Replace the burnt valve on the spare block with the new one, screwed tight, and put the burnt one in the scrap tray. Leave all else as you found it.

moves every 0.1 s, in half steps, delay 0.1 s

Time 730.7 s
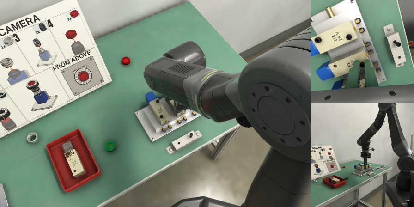C562 R517675341500600500510500401008e537548281

R501500498500616500500
R501500498500608500514
R501500498500564500508
R501500498500510500500
R501500498500450500500
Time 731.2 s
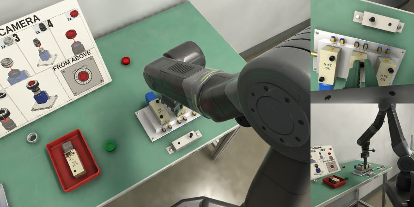C562 R517675341501600500433500426008e537548281

R501500498500406500500
R502500501500388500500
R502500501502384501500
R503498499500384500500
R504496497500384500500
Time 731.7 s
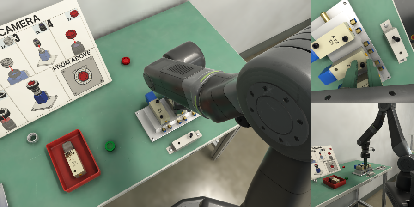C562 R517675341500600501519501402016e536548281

R501498498500382500500
R501498498500384500500
R501498498500384500500
R501498498500384500500
R501498498500384500500
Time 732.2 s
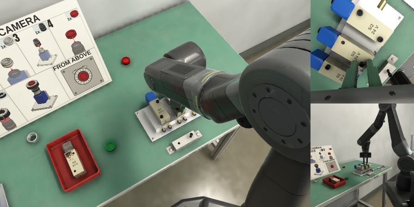C562 R517674341500600501597500474016e537548281

R501498498500384500500
R501498498500384500500
R500498500500384500500
R500498500500384500500
R503500499500384500500
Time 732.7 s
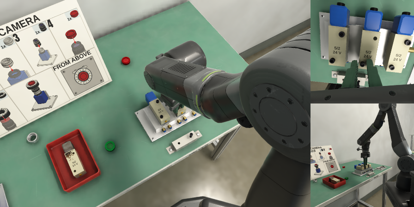C562 R517674341499600500566500575016e537548281

R503498499500384500500
R503498499500384500500
R501498498500384500500
R501500498500384500500
R501500498500384500500
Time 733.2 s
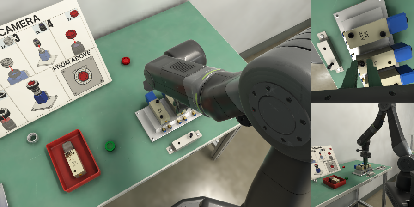C562 R517674341500600499462501593016e537548281

R501500498502392501484
R501498498502436501500
hold
hold
hold
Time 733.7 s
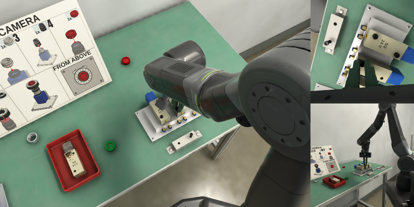C562 R517674341500600500416500554008e537548281

hold
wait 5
R501498498500524500500
R501500498500550500500
R501500498500572500500
R501500498500590500500
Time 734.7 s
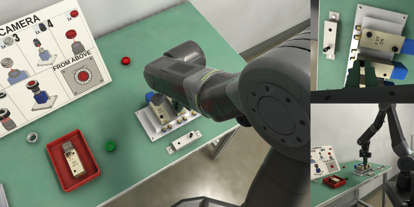C562 R517674341500600500432500574008e537548281

R503500499500598500500
R503500499500600500500
R503500499500600500500
R501498498500600500500
R501498498500600500500
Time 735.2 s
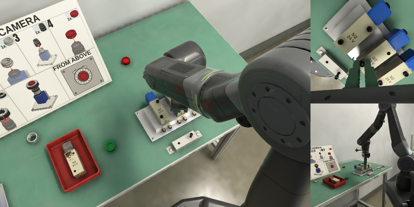C562 R517674341500600500520500598008e537548281

R502500496500598500500
R502500496500584500500
R502500496500570500500
R502500496499566502500
R502500496499564502500
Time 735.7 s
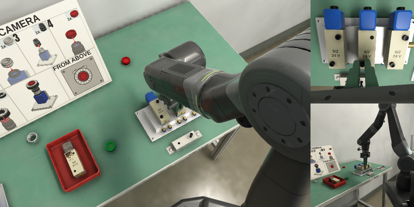C562 R517674341500600500585500553008e537548281

R502500496500564500500
R502500496500564500500
R502500496498562499500
R502500496497562501500
R502500496499564502500
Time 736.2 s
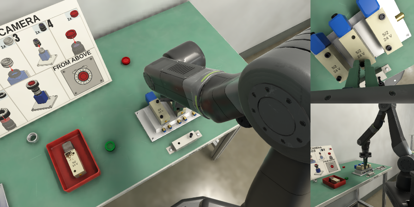C562 R517674341500600500600500495008e537548281

R500500496500564500500
R502500496500564500500
R501498498500500500500
hold
hold
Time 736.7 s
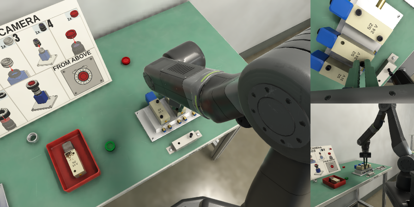C562 R517674341500600500594500465008e537548281

hold
hold
R501498498500500500514
R501498498500500500510
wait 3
R503496499
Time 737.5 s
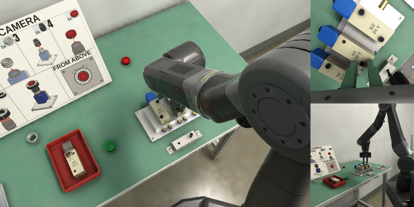C562 R517674341500600500594500465018e537548281

R502490501
R508480490500482500500
R514468474500456500503
R531470448502432501500
R550484420500416500500
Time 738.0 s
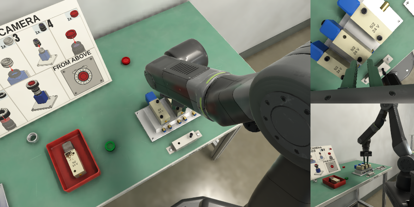C562 R518670339500600500598500481018e539546276

R549512422500412500500
R534542446500414500500
R517552473498430499500
R508546490498452499500
R503528499500474500500
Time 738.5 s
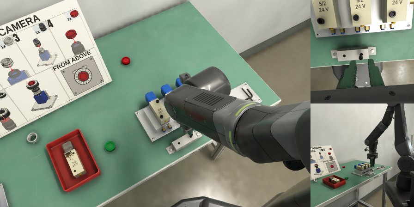C562 R528676323500600500584500554021e544543269

R502510501500490500500
hold
hold
R498510499500502500500
R494520499
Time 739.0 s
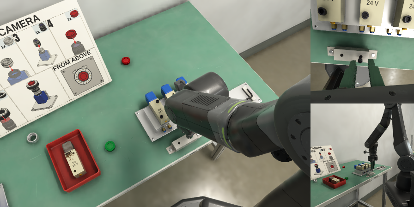C562 R528680323500600500577500564021e541545273

R496520500
R499512497
hold
R501500498
R501500498500500500478
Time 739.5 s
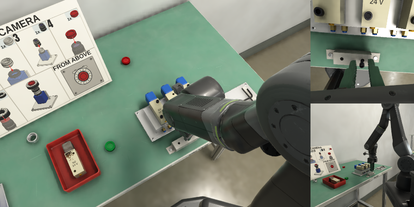C562 R527683323500600500577500564021e539546276

hold
hold
hold
hold
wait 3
R498472499500486500500
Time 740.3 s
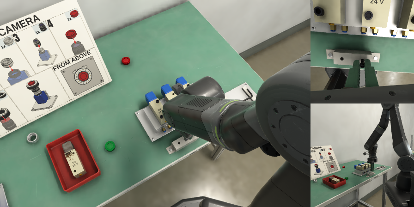C562 R527683323500600500577500564008e539546276

R496444498500472500500
R494420499500458500500
R490410510500448500500
R482424541500442500500
R472448571498440499500
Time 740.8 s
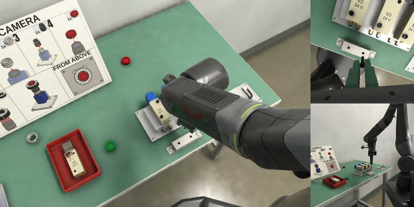C562 R525665324500600500550500587008e547542263

R464478590498444499500
R462498591500450500500
R466502582502456501500
R473502565502464501500
R484510541502472501500
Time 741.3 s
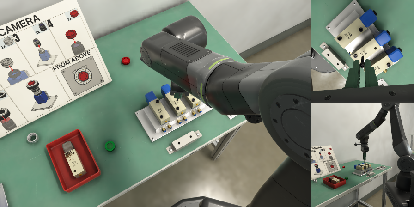C562 R516661347500600499503501600008e540546277

R493520521502478501500
R498514508502488501500
hold
hold
hold
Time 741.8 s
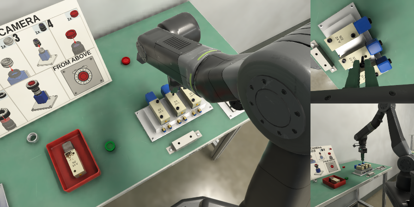C562 R514664352500600500490500599008e537549283

hold
R504500502
R503502506
R504502509
R503502506500496500500
R503502504500484500500
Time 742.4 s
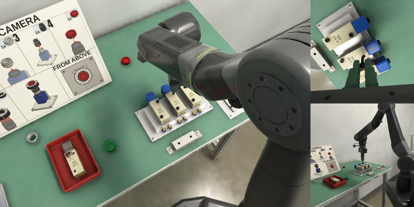C562 R514665353500600500490500600008e537549284

R501504503500470500500
R500504500500464500500
R501502498500462500500
R501502498500462500500
R502502496500462500500
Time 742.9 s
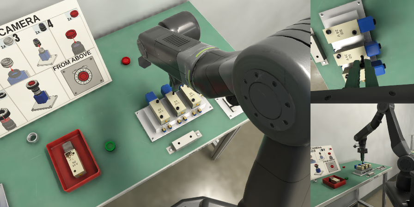C562 R514665354500600500464500593008e536550285

R502502496500462500500
R504502497500464500500
R503500499500464500500
R503500499502462501500
R502502501502462501500
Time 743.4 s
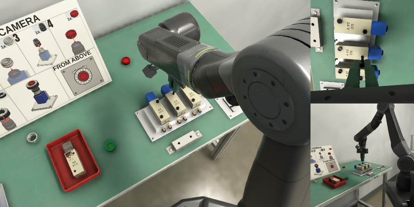C562 R514666354500600499433501575008e536550285

R500504500500464500500
R502506501500464500500
R503508499502462501500
R503510499502462501500
R502510501500464500500
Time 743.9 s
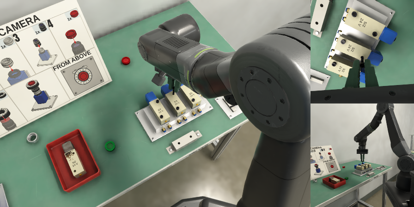C562 R514668355500600500411500546008e536550286

R502508501500464500500
R503508499500462500500
R503508499500462500500
R503508499500464500500
R500508500502464501500
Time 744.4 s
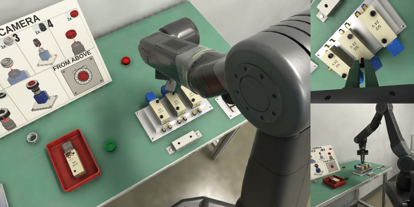C562 R514671355500600500401500511008e535551288

R500508500503462499500
R501508498500462500500
R501508498500466500500
R501508498502478501500
R501508498502490501500
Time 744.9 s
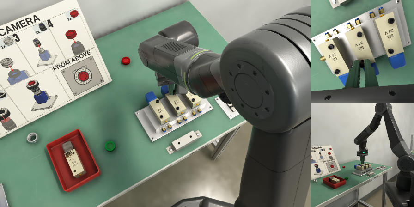C562 R514673355500600500403500476008e534552289

hold
hold
hold
R503498499500550500500
R503498499500600500500
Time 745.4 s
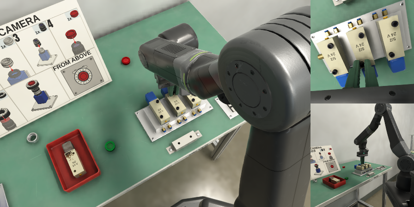C562 R514674355500600500404500472008e534553289

R501498498500616500500
R501498498500616500500
R501498498500616500500
R501498498500616500500
R501498498500616500500
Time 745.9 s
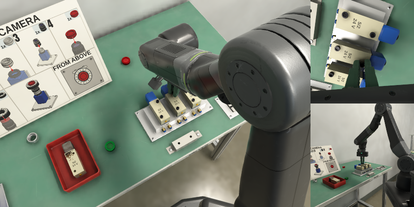C562 R514674354500600500427500569008e534553289

R500498500500616500500
R500496500500616500500
R500496500500616500500
R502496501502616501500
R502496501502616501500
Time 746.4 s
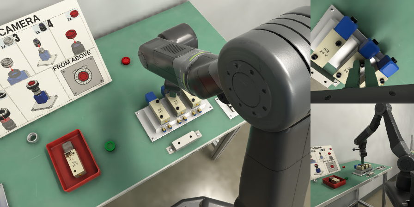C562 R514674354501600500529500596008e533553290

R502496501502616501500
R502496501500616500500
R503496499500616500500
R503496499502616501500
R502496501502616501500
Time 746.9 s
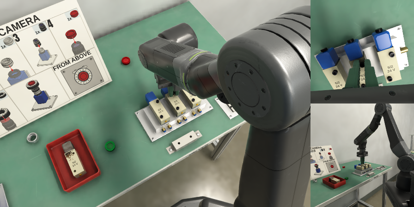C562 R514674354500600499599500516008e534553290

R502496501500616500500
R502496501500616500500
R502498501503616499500
R502496501503616499500
R502496501500616500500
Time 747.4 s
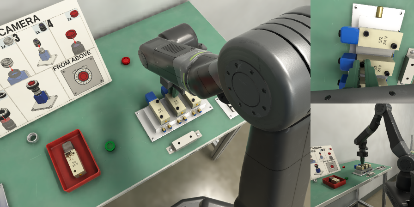C562 R514674354500600500558500419008e534553290

R504496502500616500500
R504496502502616501500
R504496500503616499500
R504498500501608498514
R504498500500564500507
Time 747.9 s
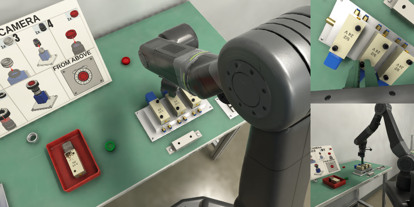C562 R514674355500600500453500412008e534553290

R504498500500510500500
R504498500501450498500
R503498499501404498500
R501500498500386500500
R501500498500384500500
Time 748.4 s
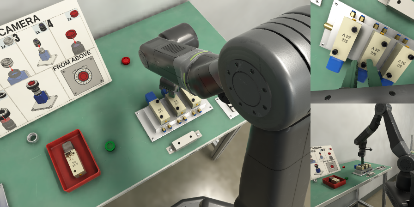C562 R514674355500600500461500408015e534553290

R503498499500384500500
R502498496500384500500
R502498496499384502500
R501498498499384502500
R501498498500384500500
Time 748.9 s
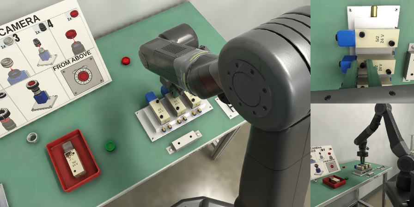C562 R514674355500600500566500424015e534553290

R501498498500384500500
R501498498500384500500
R501498498500384500500
R501498498500384500500
R501498498500384500500
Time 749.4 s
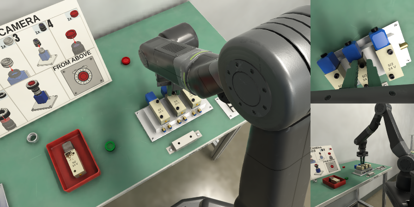C562 R514674355500600500597500525015e534553290

R502498496500384500500
R504498497500384500500
R503498499502384501500
R502500501502384501500
R501500498500384500500
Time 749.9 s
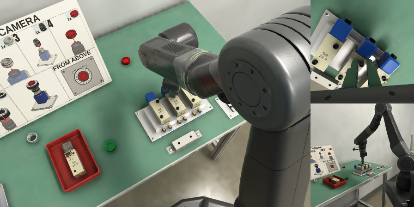C562 R514674355500600500520500598015e534553290

R501498498500384500500
R501498498500384500500
R502498496500384500500
R502498496500384500500
R503498499500384500500
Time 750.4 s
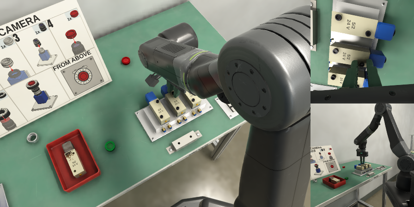C562 R514674355500600500421501561015e534553290

R503498499500384500500
R501500498502394501485
R499500497502436501500
hold
hold
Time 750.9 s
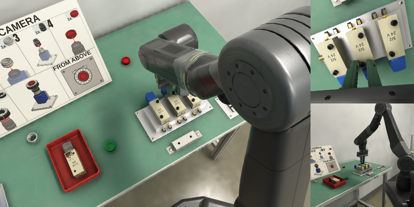C562 R514674355500600501404500472015e534552289

hold
hold
hold
R501498498500550500500
R501496498500600500500
R501496498499616502500
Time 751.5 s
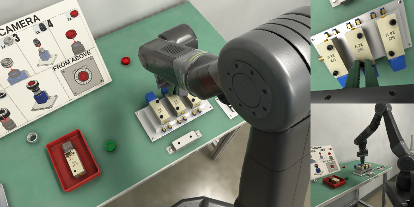C562 R514674355500600500401501487009e533553289

R501496498500616500500
R501496498500616500500
R501496498500616500500
R501496498500616500500
R501496498502616501500
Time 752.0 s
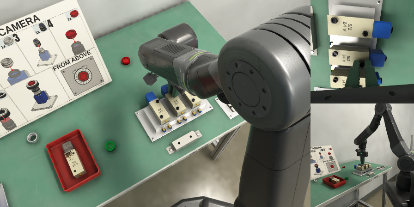C562 R514674354500600500444501583009e533553290

R501496498502616501500
R501494498500616500500
R501494498500616500500
R500494500500616500500
R502494501500616500500
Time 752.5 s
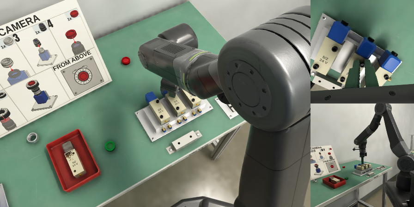C562 R514674354500600500550500587009e533553289

R502494501502616501500
R502494501502616501500
R502494501502616501500
R502494501502616501500
R502494501500616500500
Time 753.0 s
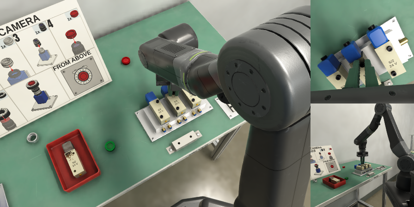C562 R514674354500600499600500494009e534553290

R502494501500616500500
R502494501503616499500
R502496501503616499500
R502496501500616500500
R503496499500616500500
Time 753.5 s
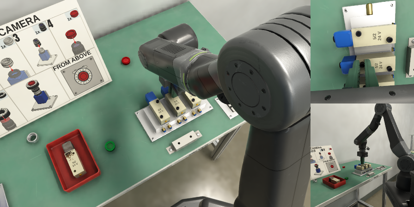C562 R514675355500600500539500408009e533553290

R503496499501616498500
R503496499501616498500
R503496499502608501514
R503496499502564501507
R504496500501510498500
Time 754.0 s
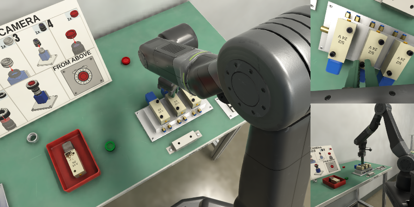C562 R514675355500600500436500423009e534553290

R503496499501450498500
R499498497500406500500
R502498496500388500500
R504498497500384500500
R503498499500382500500
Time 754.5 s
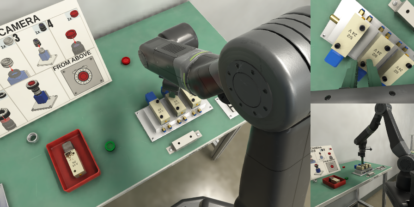C562 R514674355500600500482500402016e534552289

R501498498500384500500
R501500498500384500500
R501500498500384500500
R503498499500384500500
R504498497500384500500
